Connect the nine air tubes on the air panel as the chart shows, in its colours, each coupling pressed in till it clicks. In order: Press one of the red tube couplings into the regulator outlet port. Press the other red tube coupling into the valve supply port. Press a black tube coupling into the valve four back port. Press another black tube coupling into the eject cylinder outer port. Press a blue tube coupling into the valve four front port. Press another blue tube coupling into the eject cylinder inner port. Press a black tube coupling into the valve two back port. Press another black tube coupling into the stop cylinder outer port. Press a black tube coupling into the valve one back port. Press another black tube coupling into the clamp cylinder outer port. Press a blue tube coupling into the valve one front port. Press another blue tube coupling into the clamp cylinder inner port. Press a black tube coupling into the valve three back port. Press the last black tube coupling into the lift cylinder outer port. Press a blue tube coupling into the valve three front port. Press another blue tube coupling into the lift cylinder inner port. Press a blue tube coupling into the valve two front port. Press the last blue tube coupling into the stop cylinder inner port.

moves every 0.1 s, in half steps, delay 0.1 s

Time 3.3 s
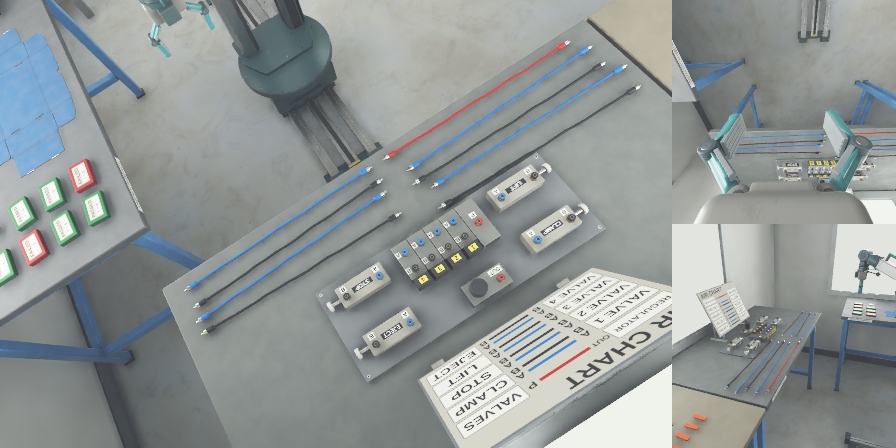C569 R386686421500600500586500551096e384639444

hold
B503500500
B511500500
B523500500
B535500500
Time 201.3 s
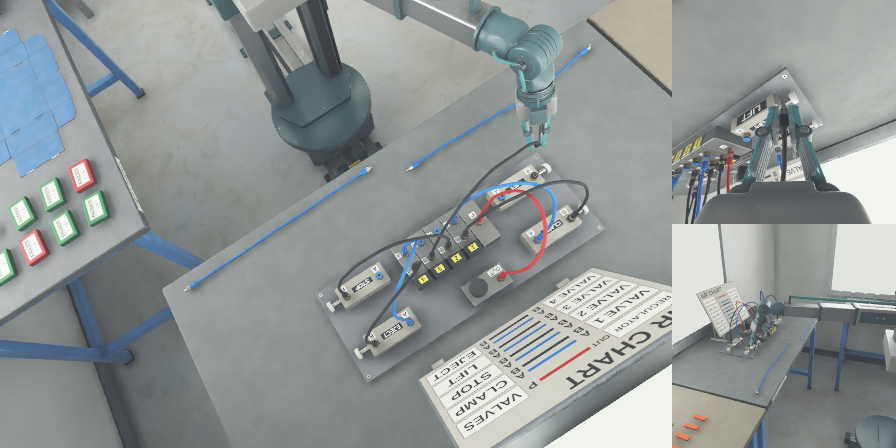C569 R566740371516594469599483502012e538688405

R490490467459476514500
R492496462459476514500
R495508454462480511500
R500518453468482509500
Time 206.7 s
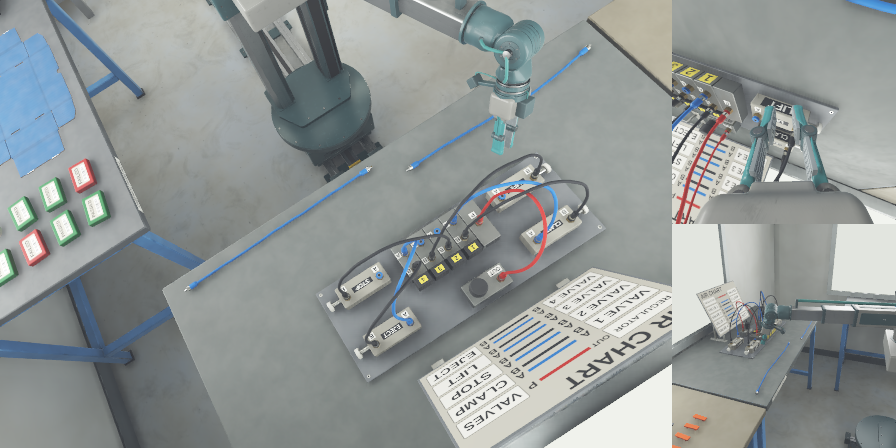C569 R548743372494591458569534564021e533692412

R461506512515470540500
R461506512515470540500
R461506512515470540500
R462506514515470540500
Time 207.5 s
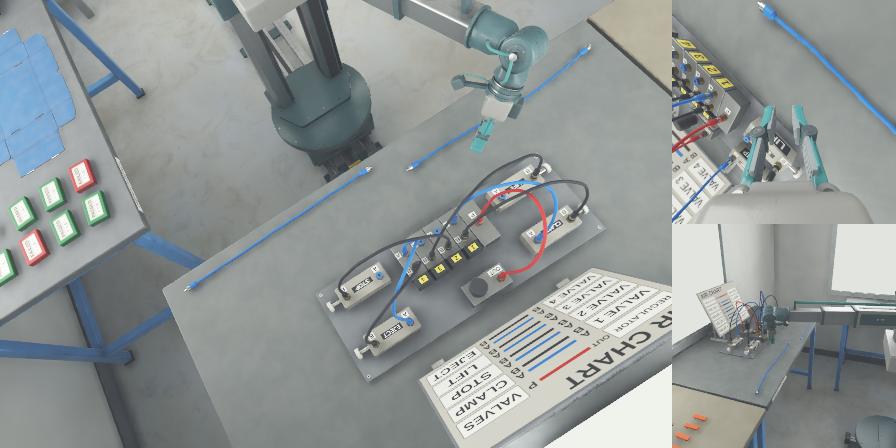C569 R536745375468589466527543586021e535695411

R462502511515470540500
R459504511515470540500
R459504511515470540500
R459504511515470540500
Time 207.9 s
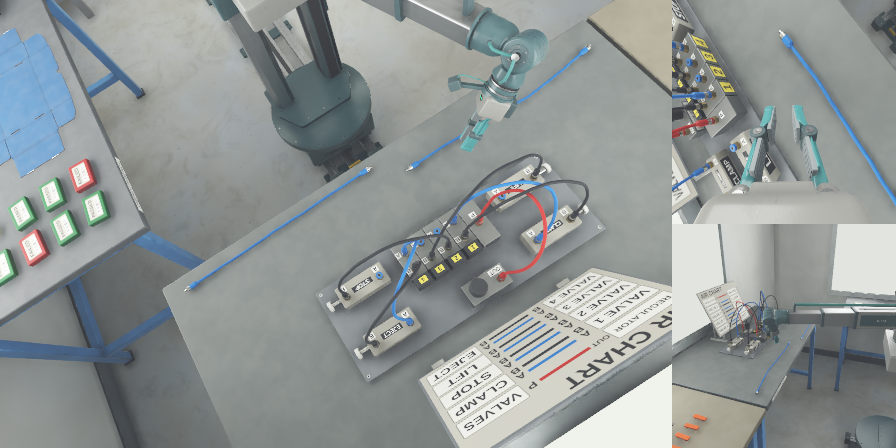C569 R530745377456583466503539592021e536698412

R461504510517470538500
R461504510517470538500
R461504510517470538500
R461506510515470540500
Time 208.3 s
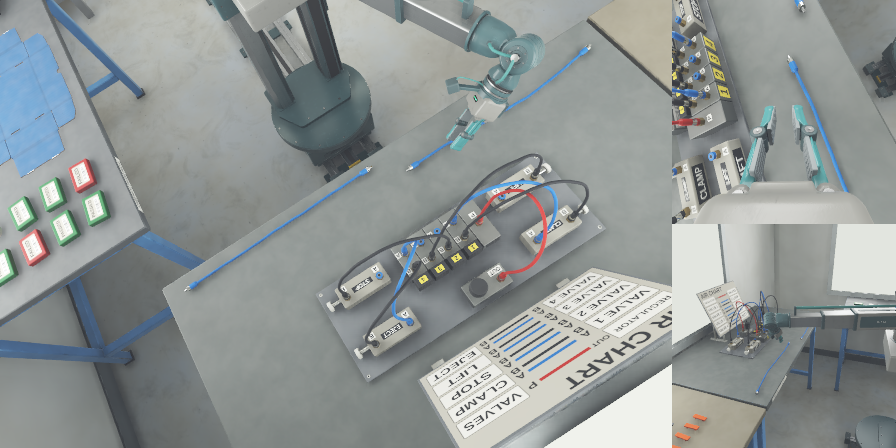C569 R524746378445576465480529594021e536702414

R461508510515470540500
R460512508516470541500
R460516505515474537500
R463522503514476532500
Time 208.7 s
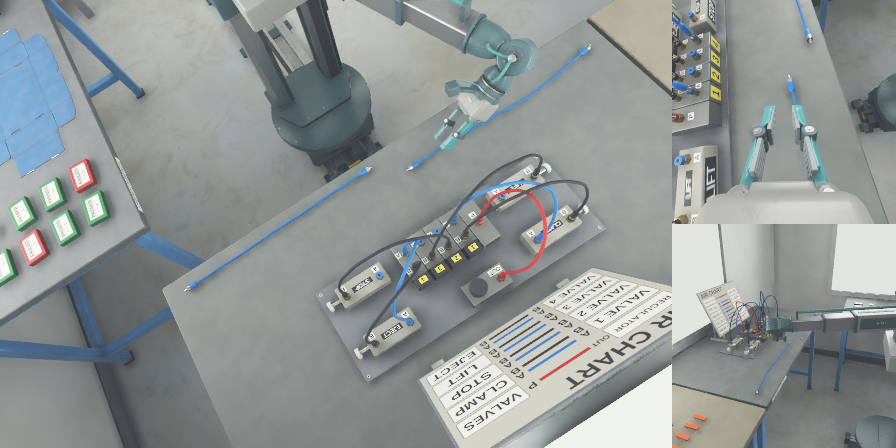C569 R518747380436566461460515591021e535708418

R469524500511482525500
R476526499507486518500
R483522499505492512500
hold
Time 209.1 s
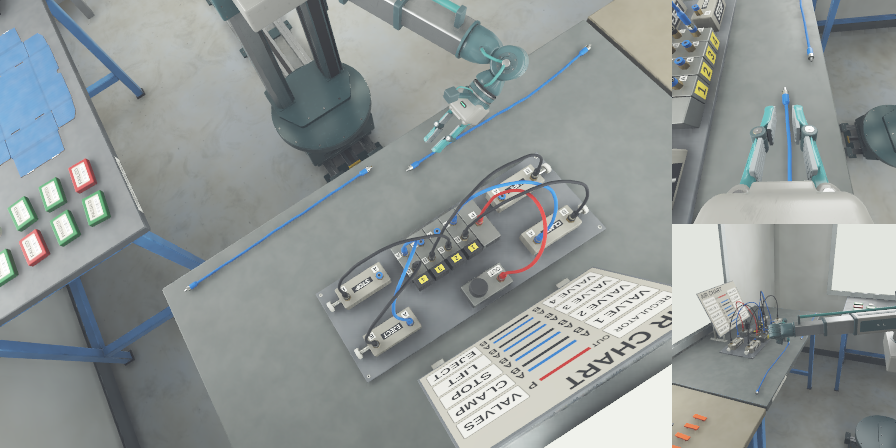C569 R513750380431558458449502586021e533715420

hold
hold
R500502500
hold
hold
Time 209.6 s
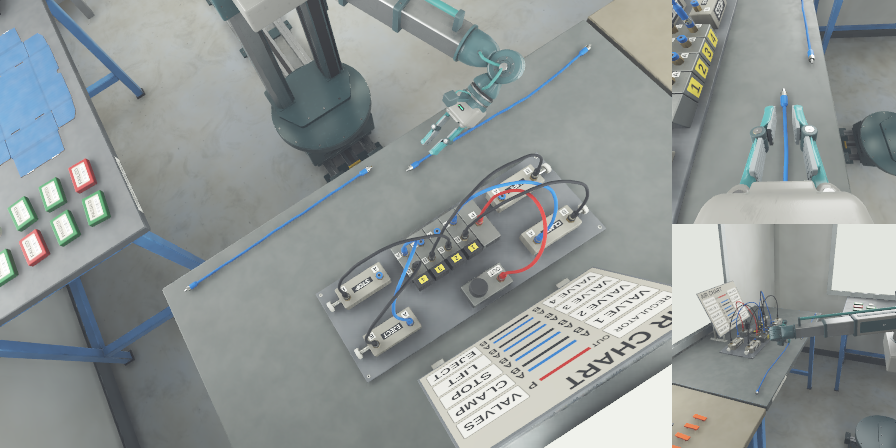C569 R511752380430557457448500585021e532717420

hold
hold
R500502500
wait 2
R495502497
R486504493
R473510484500498500500
R459518477
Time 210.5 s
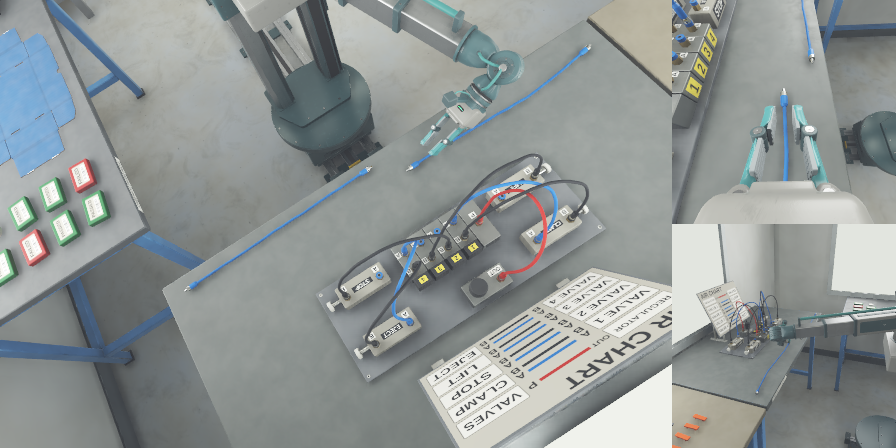C569 R511753380430557457448500585021e531717420

R451526470
R451532470500498500500
R461534475
R473534484
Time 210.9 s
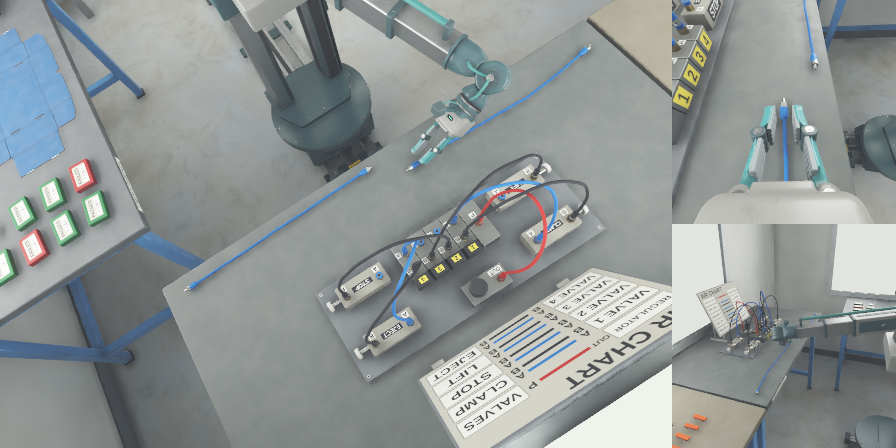C569 R504756376430557457447500585021e525720417

R485528492
R492524496
R496514498
hold
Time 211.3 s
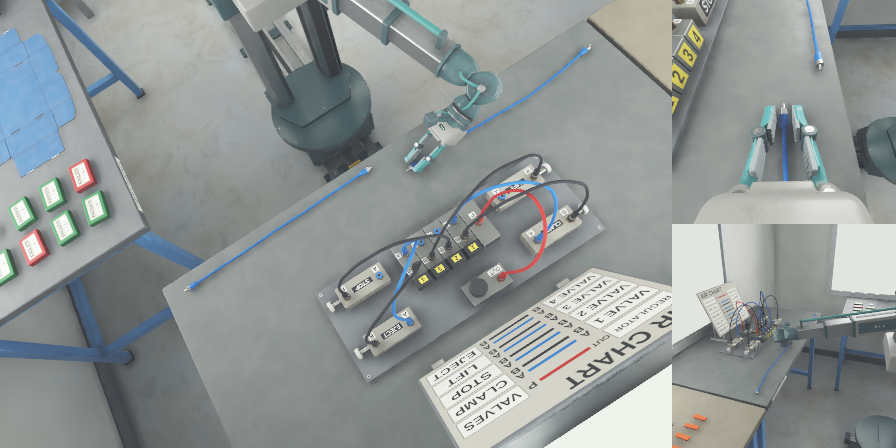C569 R501761374431557456447500585021e522724415

hold
R499504498500500500490
R499504498500500500490
R499504498500500500490
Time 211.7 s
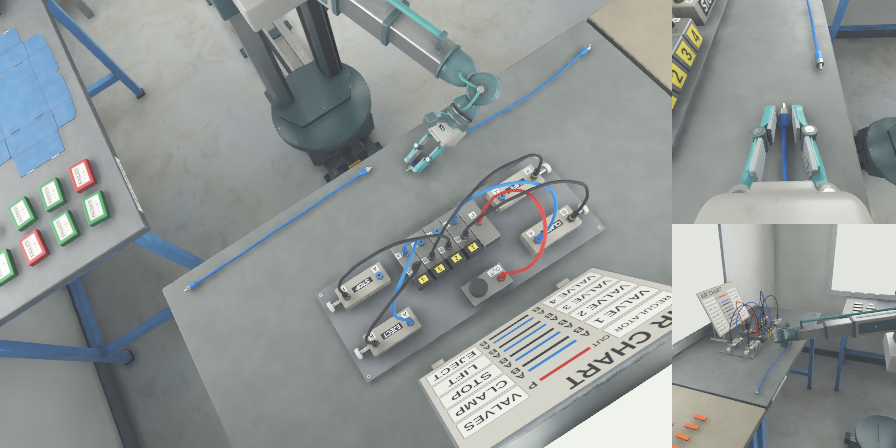C569 R501761374430557456447500584021e522725415

R500504497500500500481
hold
hold
hold
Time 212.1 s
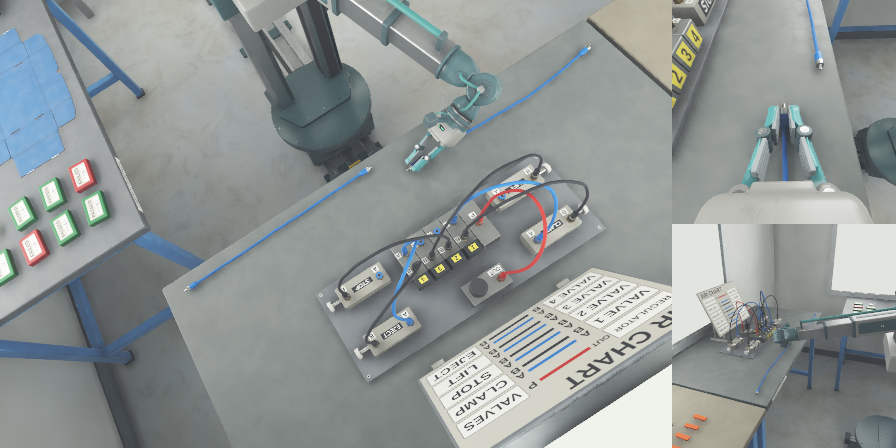C569 R501761374430556456447500585012e522725415

R499494498
R500482497499502496500
R499464490498506488500
R497450484494512481500
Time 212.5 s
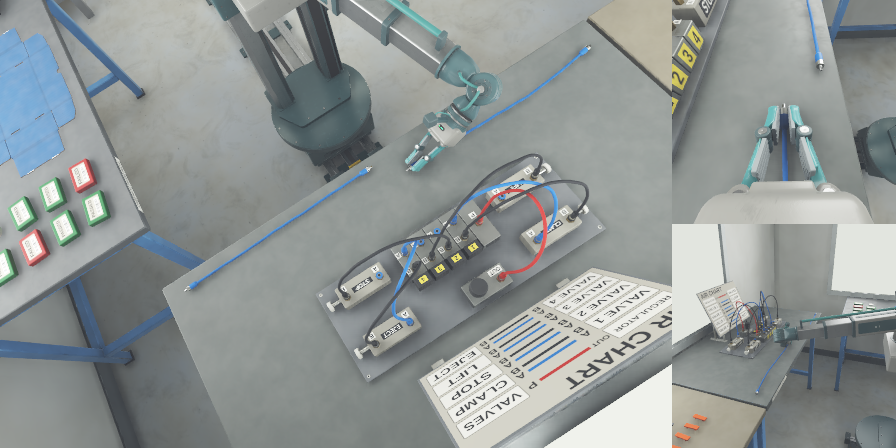C569 R501760373431557456447501585012e522724415

R496450474492520472500
R497456469490526467500
R496466464489530462500
R495474463488530461500
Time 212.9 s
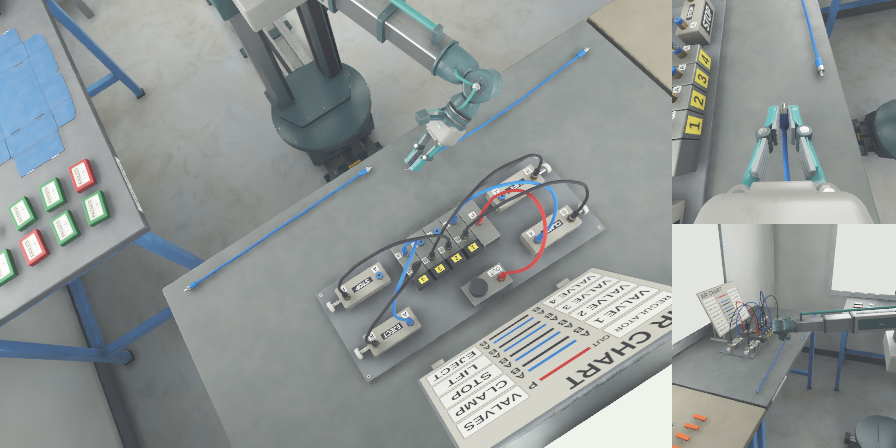C569 R500753370435565461457511589012e520715411

R495482463488530461500
R497486466489526462500
R498490476492520472500
hold
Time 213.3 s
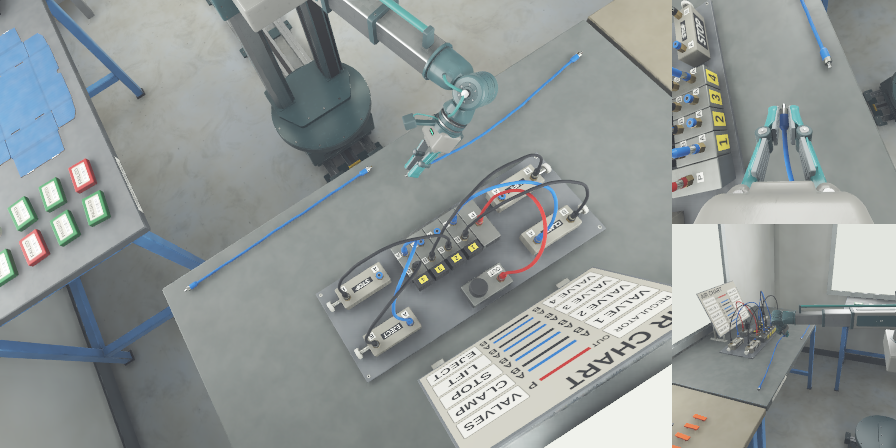C569 R500750364444575466475524594012e516707403

hold
hold
hold
R499496490497508490500
R499494480493516480500
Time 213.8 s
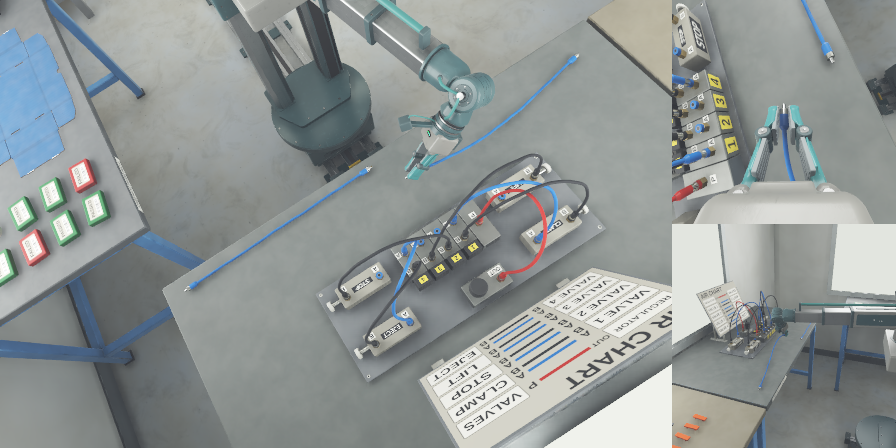C569 R499749363446578467479526594012e514704401

R497490469491524468500
R496488464489528462500
R496486461489530459500
R497484463488532458500
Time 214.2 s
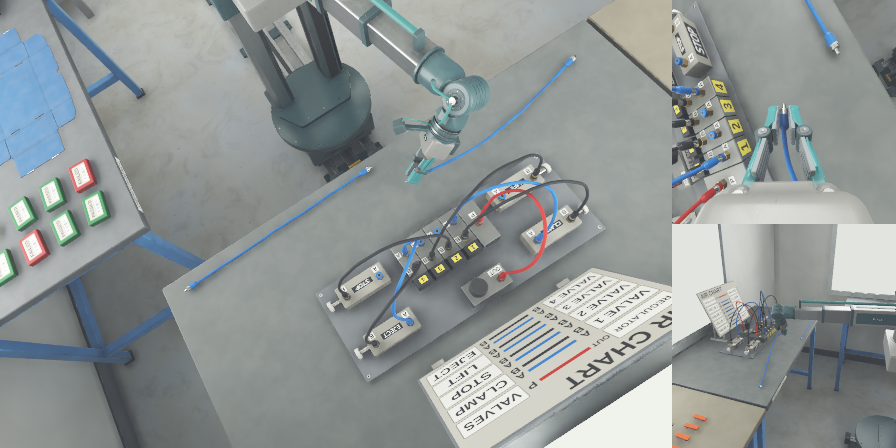C569 R499748359453583469492531595012e510701396

R497484463488532458500
R497484463488532458500
R497484463488532458500
R497484463488532458500
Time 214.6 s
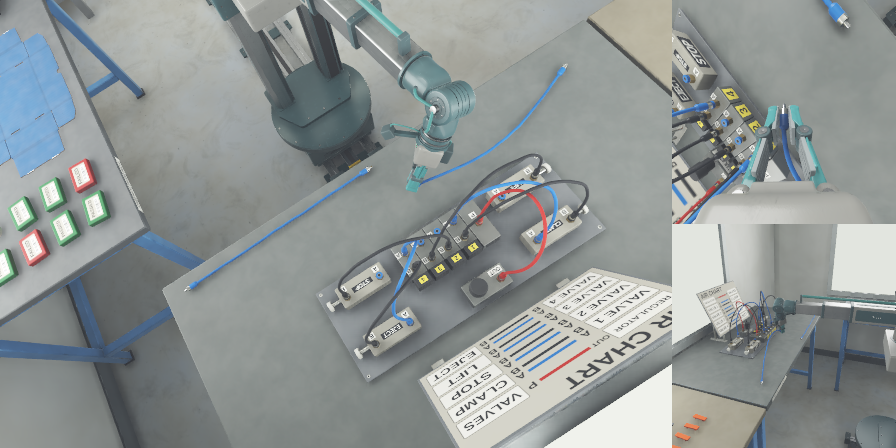C569 R499746353468590470516536592012e503695391

R496486461488532458500
R496486461488532458500
R496484461488532458500
R496482461488530458500
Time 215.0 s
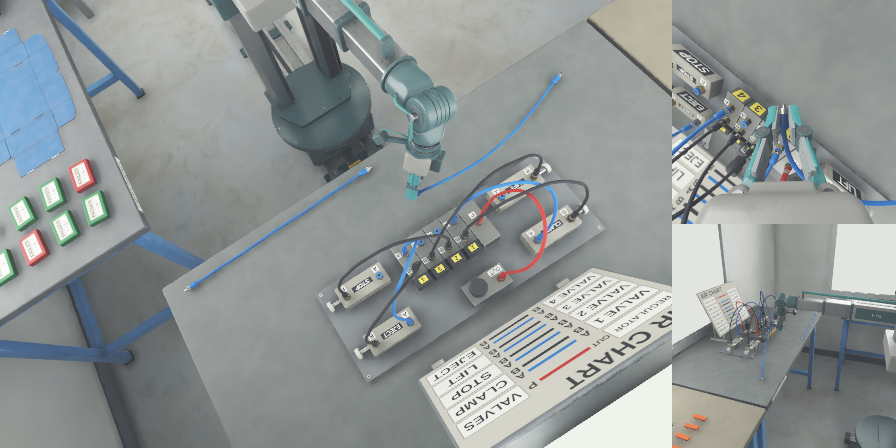C569 R498744348483594469539535585012e495692386

R496482461488532458500
R496484461488532458500
R497484463488532458500
R496484461488532458500
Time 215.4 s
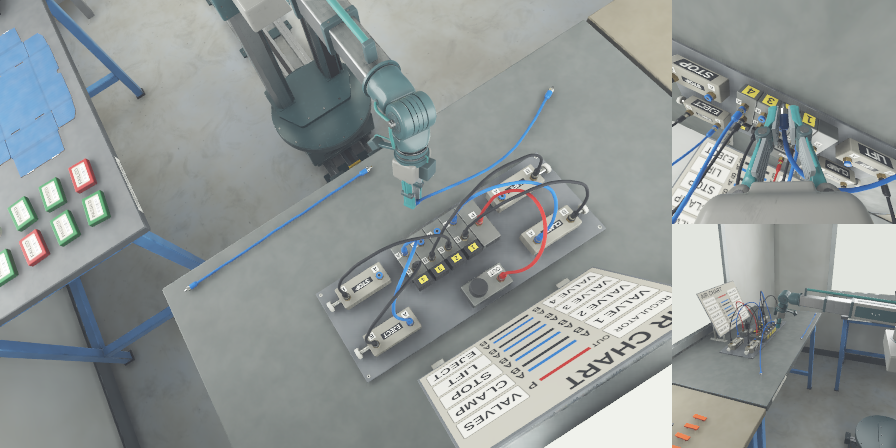C569 R498741342499594465560529574012e487689383

R496484461489532459500
R496484459489532459500
R498490457489532459500
R501496452488530461500
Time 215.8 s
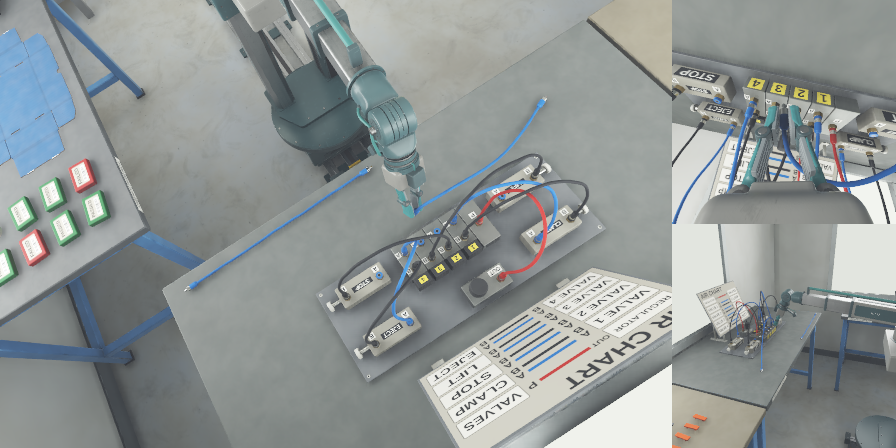C569 R497739336512590458577518561012e479689382

R506508448489528462500
R509520445490524469500
R512526453495516478500
R512524464497510487500
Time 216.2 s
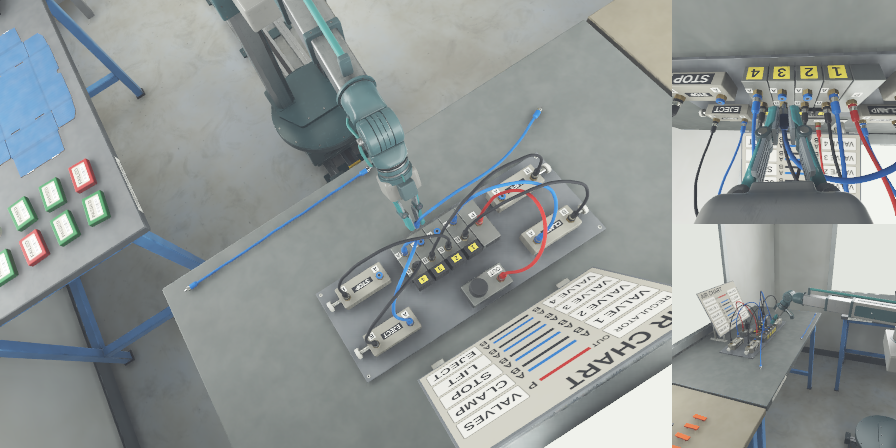C569 R498739328523584451588504547012e475692379

R508518478
hold
hold
hold
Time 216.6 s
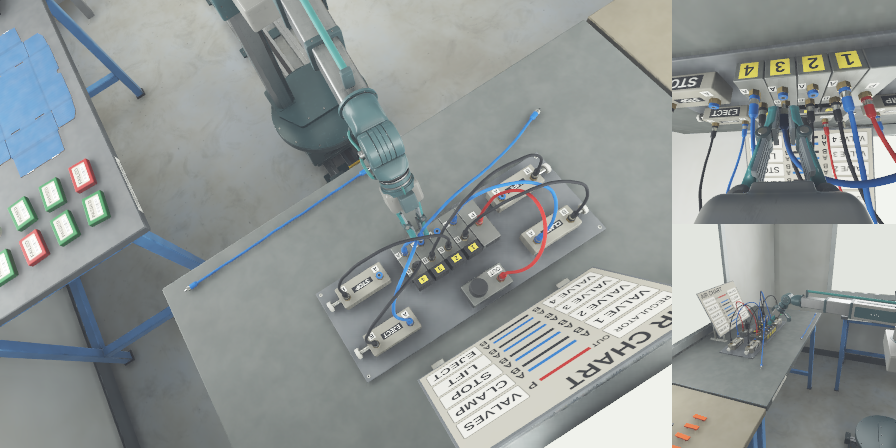C569 R500742323525582449590500543012e475696375

hold
hold
hold
hold
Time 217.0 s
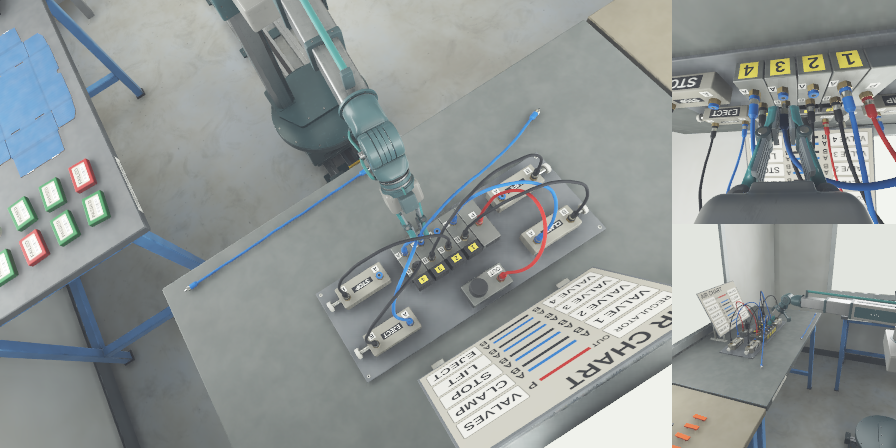C569 R500742323525582449590500543012e475696375

R499506498
R499510498
R499516498
R499518498
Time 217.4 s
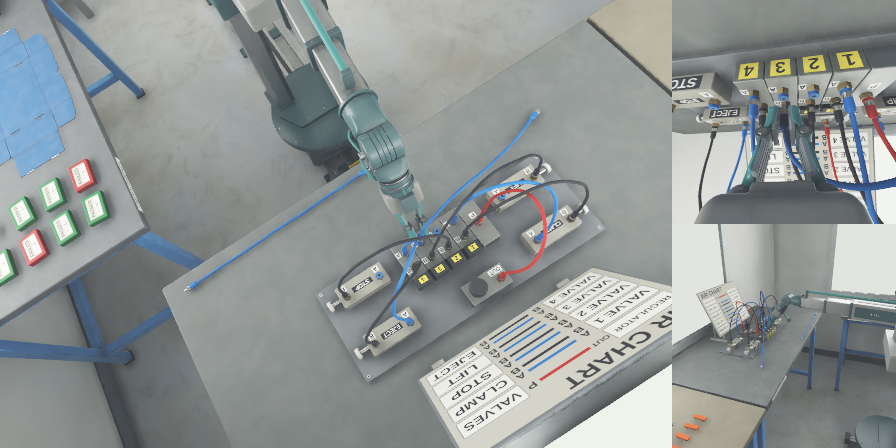C569 R500743323525582449590500543012e475697375

R502522499
R502524499
R502528496
R502530496
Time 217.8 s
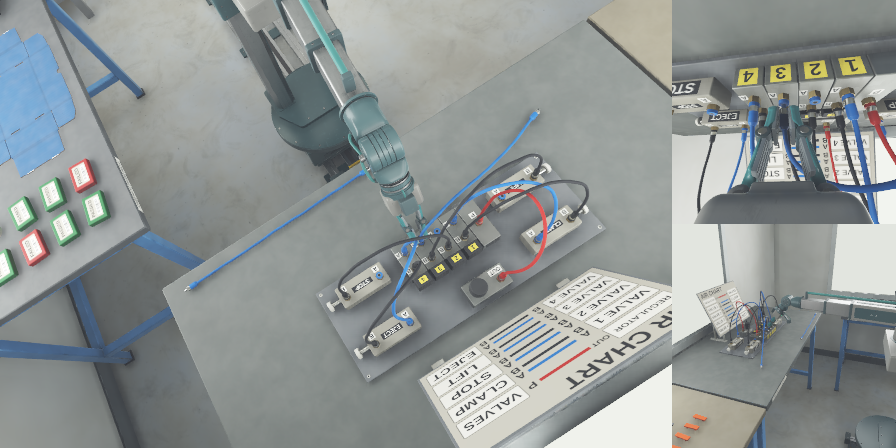C569 R500746323525582448590500543012e475699375

R502528496
hold
R500510497
R500502497
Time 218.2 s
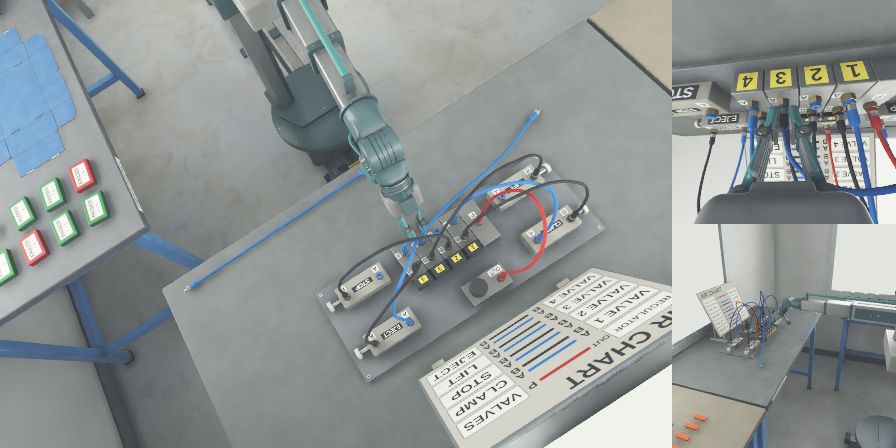C569 R500747323526581448590500544012e475701375

R500498500
R500496500
hold
hold
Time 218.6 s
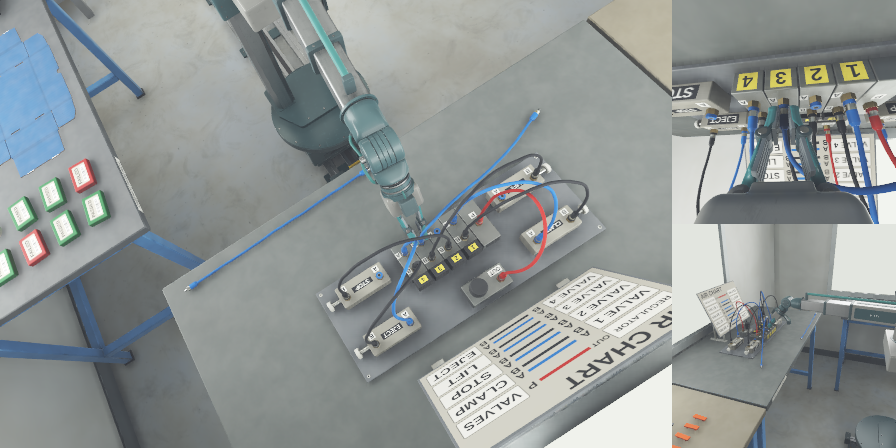C569 R500747323525582448590500544012e475700375

hold
hold
hold
hold
hold
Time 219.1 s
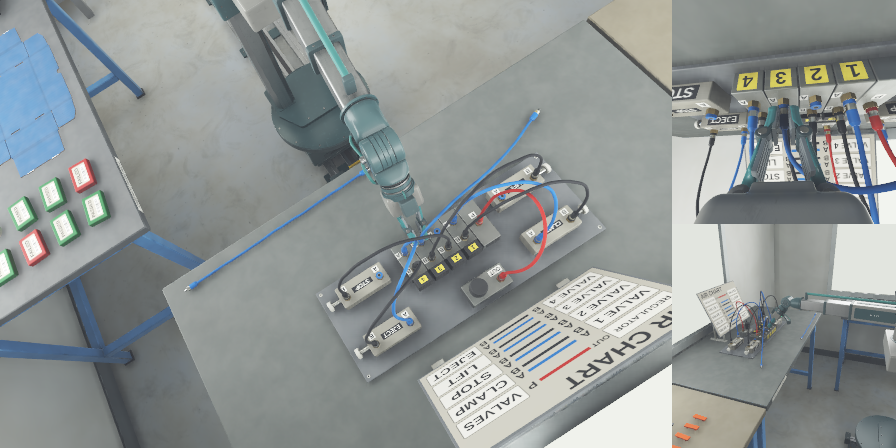C569 R500747323525582449590500543012e475700375

R500496500499500498514
R500496500499500498509
hold
R498500501500500500500
hold
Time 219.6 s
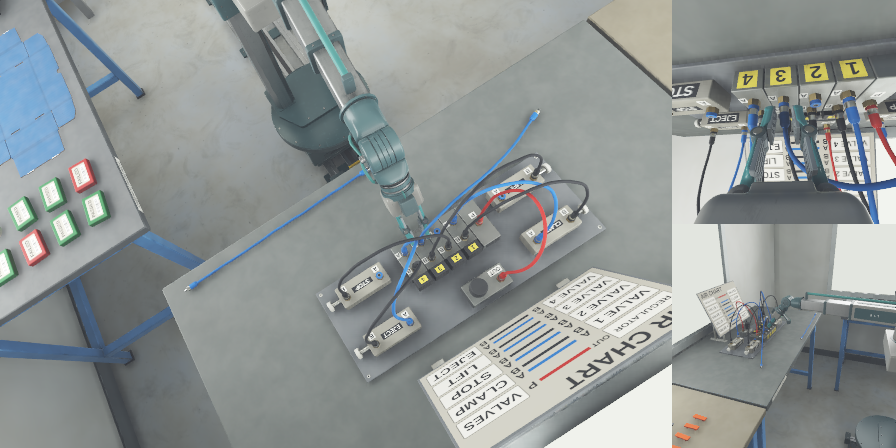C569 R500746323525582448590499543021e475700375

hold
R498498504
R496492511
R495484525503502500500
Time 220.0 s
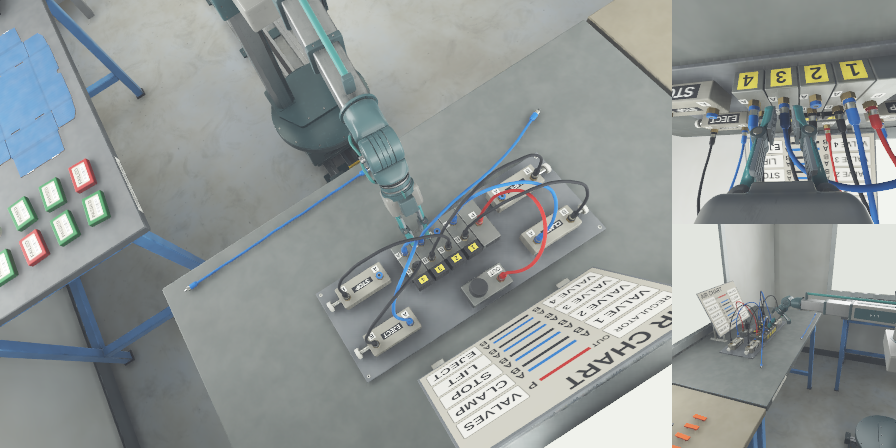C569 R499747323525582449590500544021e475700375

R496476548509506498500
R503476566519510497500
R516480578529516494500
R530488579536520493500
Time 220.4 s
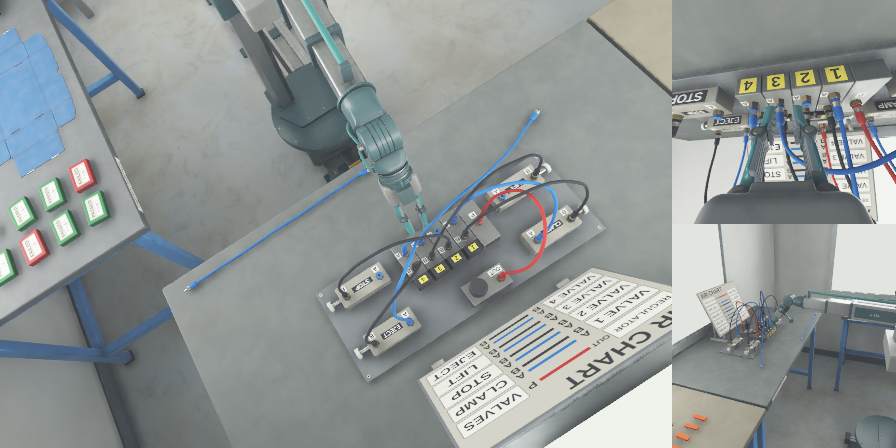C569 R499743330524584452591496540021e474697379

R542498574540524492500
R548506569543524492500
R551510564545526491500
R554512564545526491500
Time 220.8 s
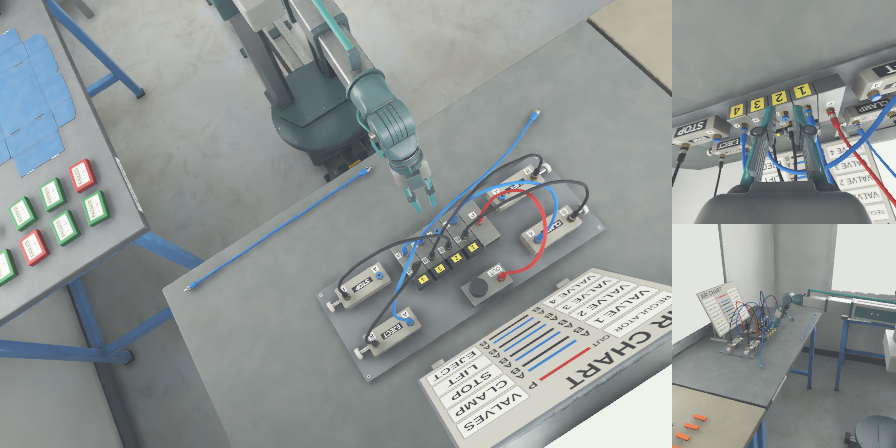C569 R505743342523592468595486527021e479692383

R556512563545526491500
R556512563545524491500
R557512564545524491500
R557512567545524491500
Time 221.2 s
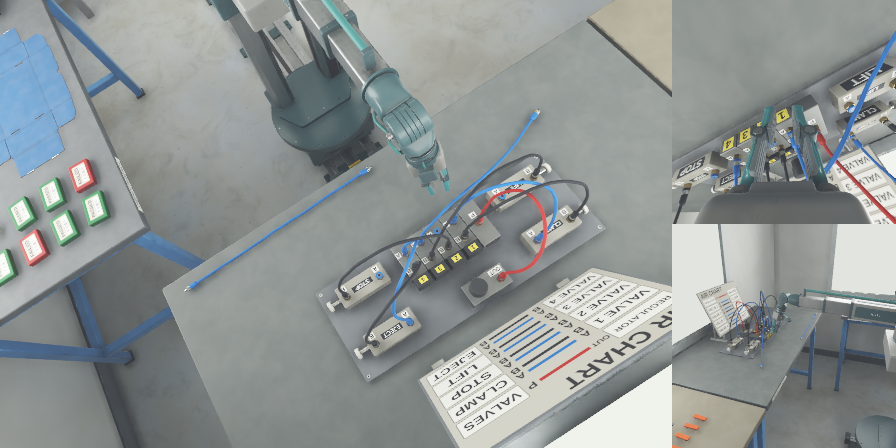C569 R513745352524596487597477509021e486691381

R557512567546524490500
R557512570546524490500
R559512570546524490500
R559510570546526492500
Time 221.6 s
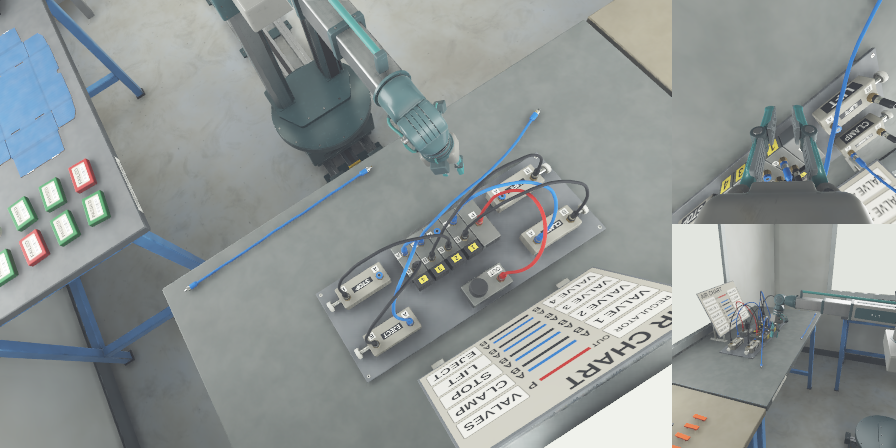C569 R522747362529596506595472490021e492693380

R561510569546526492500
R564508564546524492500
R567506561546524492500
R572504554546522492500
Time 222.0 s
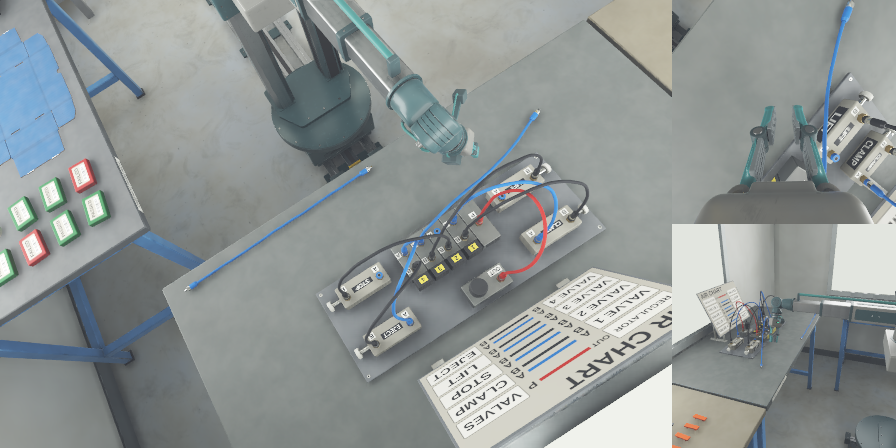C569 R532748373535590525592473471021e498696380

R575502549546522495500
R579500543547522497500
R585496538547522497500
R588496533547520497500
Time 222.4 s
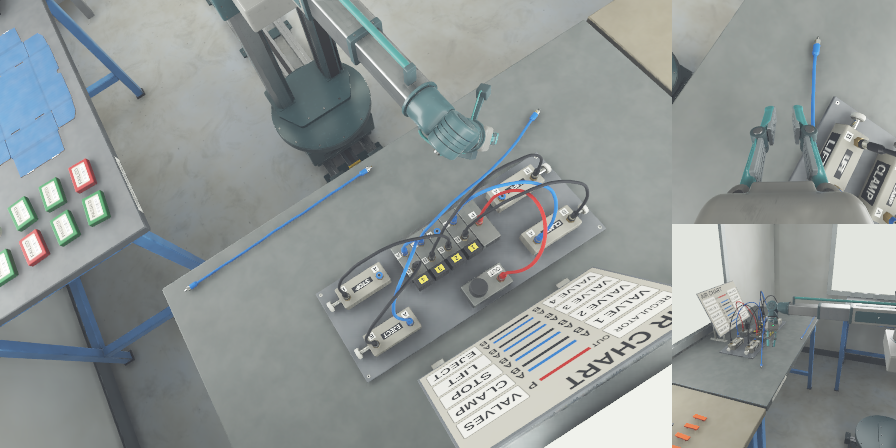C569 R543749380541581541587480454021e505701378

R591498530547520497500
R589504527546518498500
R580514527541518499500
R568520524533514498500
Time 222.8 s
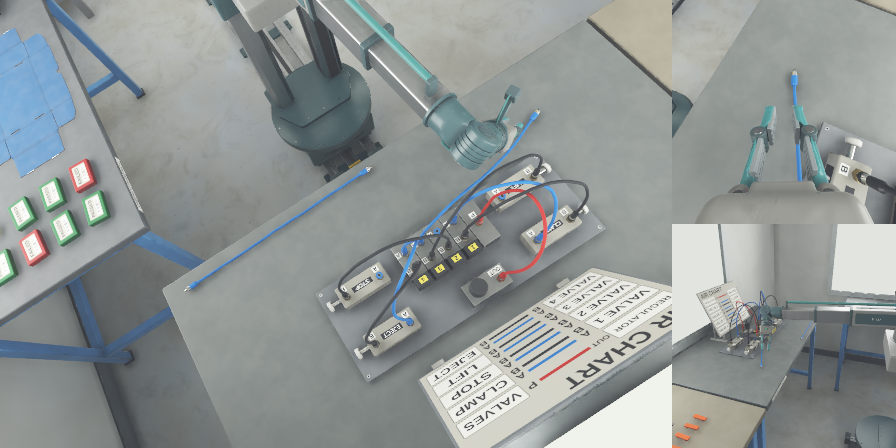C569 R557749385546569555581493442021e515707374

R548524520521510500500
R529522512
R514514507504502499500
hold
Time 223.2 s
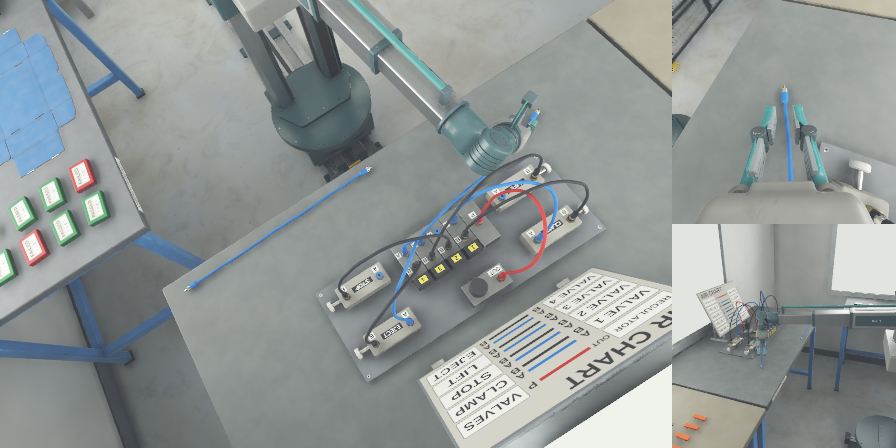C569 R564752388549562561578500437021e521714373

hold
hold
hold
R505502506
R512502514
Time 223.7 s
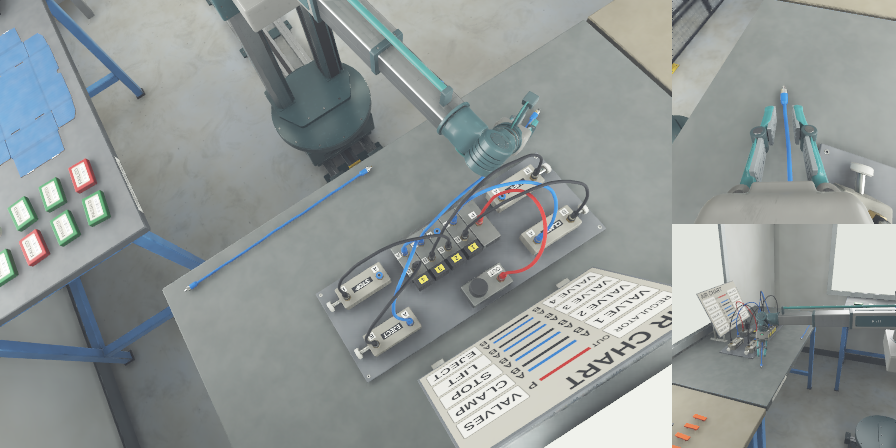C569 R565752389550562561578500437021e521715374

R526506528
R536510540
R540516545503498500500
R538522541
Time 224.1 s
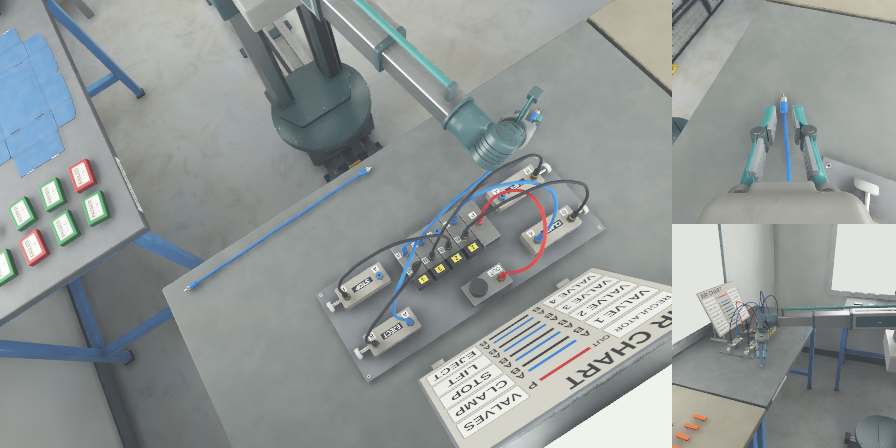C569 R569753393550562561578500437021e524716377

R529526531
R520526520
R511522509
R507518505
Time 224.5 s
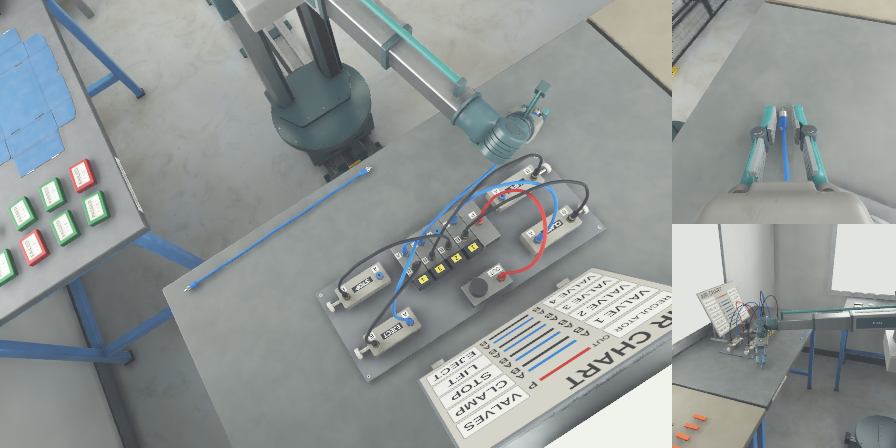C569 R573757398549561562578500438021e529719381

R506512500
R507508496
R509504492
R512502490
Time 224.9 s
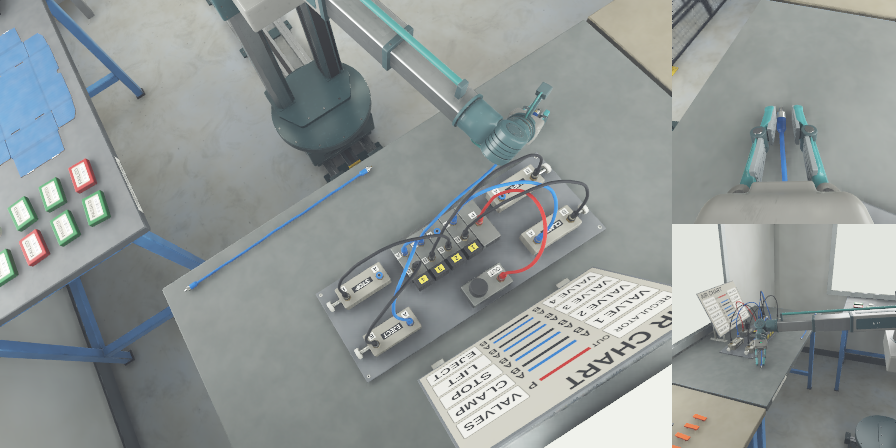C569 R574759398549561562578500438021e530721381

R514502488
R514502488
R511504491
R506510495
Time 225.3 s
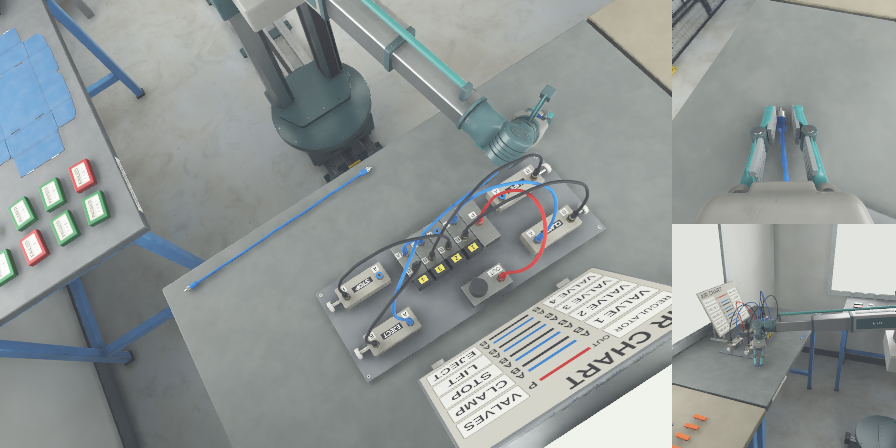C569 R576759396549561562578500438021e531722380

R502514499
R500514500
R500510500
hold
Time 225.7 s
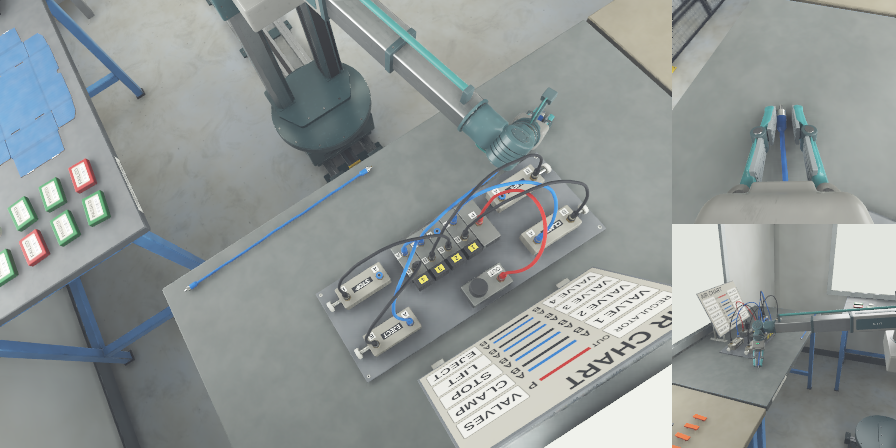C569 R576761396549561562578500438021e532723379

hold
R500504500500500500479
hold
hold
hold
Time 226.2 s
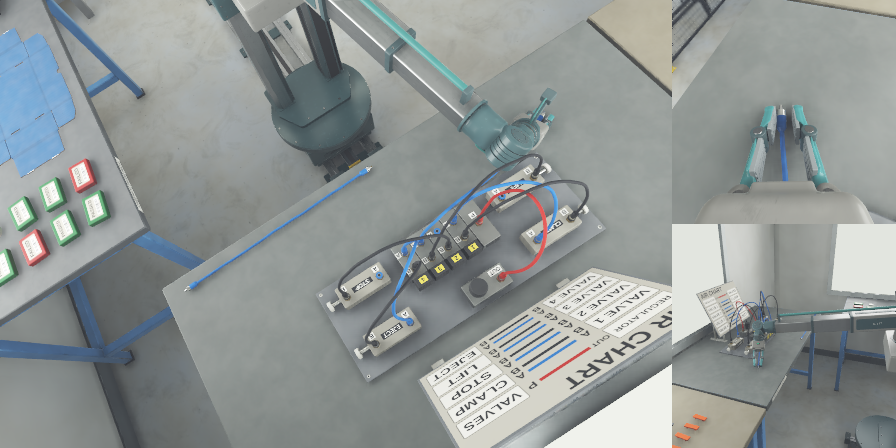C569 R576761396550561562578500438021e532723379

hold
hold
hold
hold
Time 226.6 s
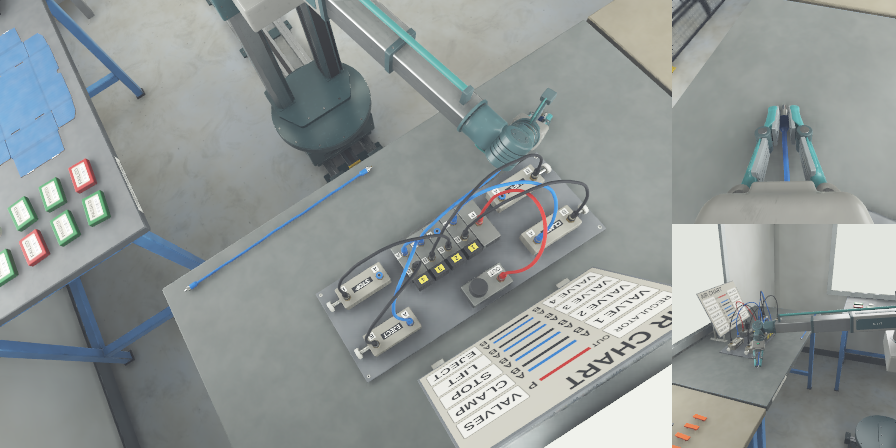C569 R576761395550561562578500438012e532723379

R500496500498500501500
R498488501
R491470502493498501500
R480456504487496500500
R465452508477494501500
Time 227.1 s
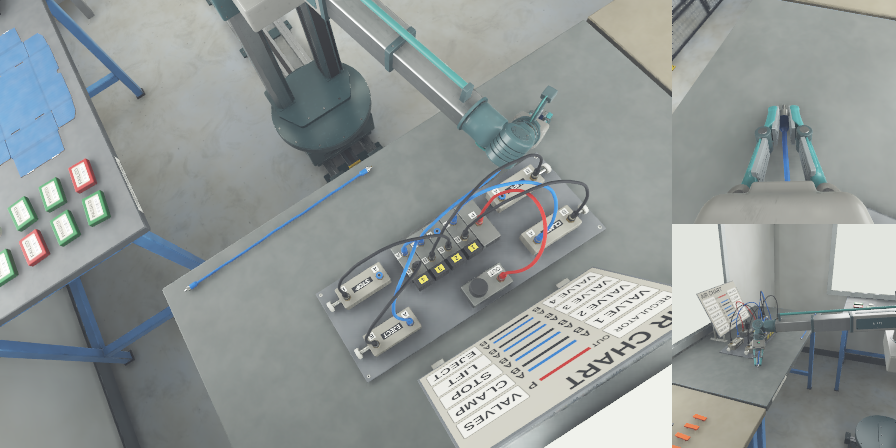C569 R576759396549562561578499438012e532722379

R451458510469492503500
R442468512461492504500
R438478510459490504500
R440484506457488505500
